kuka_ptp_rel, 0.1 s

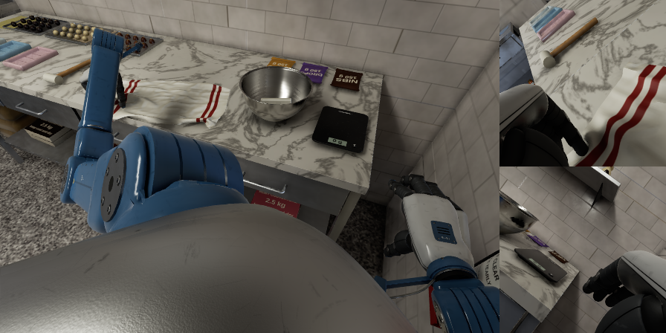R joints 30 14 -62 126 10 -56 26, 525 244 58, 33 46 -82, 47 67 57, 136, tips 21 -15 175, 30 149 177, 6 149 178, -18 150 173, -40 147 146. L joints -36 41 90 81 10 -93 50, -71 1086 21, 0 -1 -100, 62 -79 0, 20, tips 21 -38 176, 21 -97 177, 9 -61 102, -14 -58 91, -30 -56 82. Torso joints 380. Camera 83 78 593, 26 62 -74, 92 -38 0

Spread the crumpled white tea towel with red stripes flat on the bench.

L: PTP_REL {A1 -0.23, A2 0.17, A3 0.61, A4 1.61, A5 0.66, A6 -1.11, A7 -1.02}
L: GRIP(23.3)
L: SET_thumb({thumb_x -0.2, thumb_y 1.9, thumb_z -0.2})
L: SET_middle({middle_x -0.5, middle_y 0.4, middle_z 1.1})
L: SET_ring({ring_x 0.0, ring_y 1.0, ring_z 1.4})
L: SET_little({little_x -0.2, little_y 0.5, little_z 0.9})
